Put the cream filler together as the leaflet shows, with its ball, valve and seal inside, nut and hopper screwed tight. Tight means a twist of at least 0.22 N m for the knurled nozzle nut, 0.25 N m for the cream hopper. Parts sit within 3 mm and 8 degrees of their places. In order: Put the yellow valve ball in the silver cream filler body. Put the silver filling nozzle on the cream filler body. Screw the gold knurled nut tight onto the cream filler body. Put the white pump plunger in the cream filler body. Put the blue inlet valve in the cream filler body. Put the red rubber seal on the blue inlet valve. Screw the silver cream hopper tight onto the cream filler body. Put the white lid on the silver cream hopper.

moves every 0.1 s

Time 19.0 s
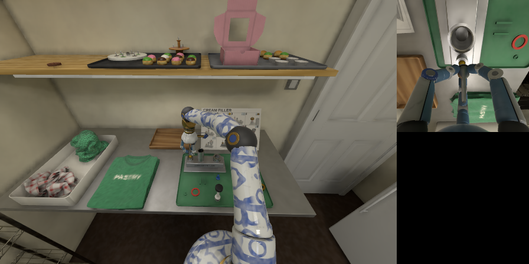C536 R486647403502600498449500414017t500485646i515509646m485509646e533571339

R499517500e503506504
R500507500
hold
R500501500
hold
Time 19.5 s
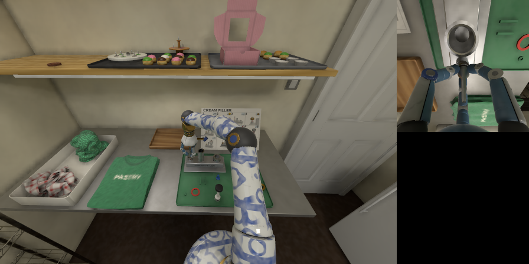C536 R485650403502600499449500414017t500485646i515509646m485509646e534573340

hold
hold
R500499501501500500500
R500500502502500499500
R500504502i488491493
R500508501
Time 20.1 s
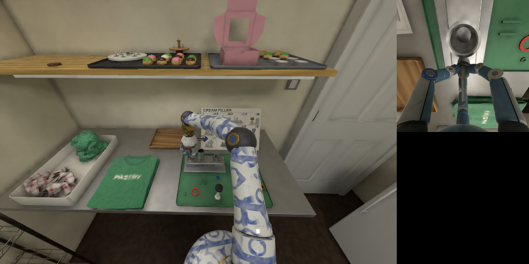C536 R485652404503600501449502414017t500485646i515509646m485509646e533573340

R501508501501500500500
R501506500t500507497i491493495m510495495
Rt500502499i497498499m503498499
R500500501t500499500i500501500m499500500
Rt500499500i501501500m499501500
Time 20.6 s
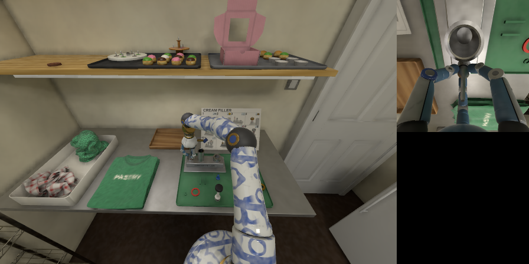C536 R486653404503600502449503414020t500483646i516510646m484509646e533574341

R500500500t500499500i501501500m498501500
Rt500498500i502501500m498501500
Rt500494500i505502500m495503500
Rt500492500i505503500m494503500
Ri504502500m496502500
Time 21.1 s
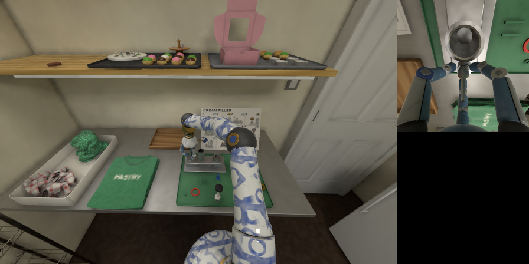C536 R486654404503600502449503414033t500476646i521512646m479512646e533574340

hold
Rm499501500
Ri501500500
R500499500
R500493500
R500484501
R500470500
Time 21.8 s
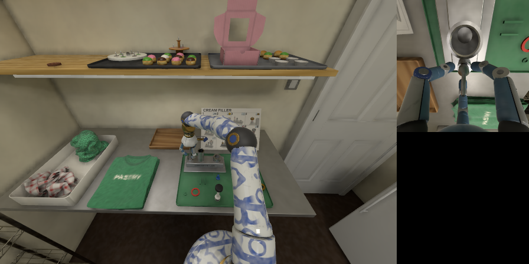C536 R486651404503600502449503414036t500474646i523513647m477513646e533573340

R502459500
R507457498500502500500
R514464495500505500500
R526478490499509500500
R537490485499513501500
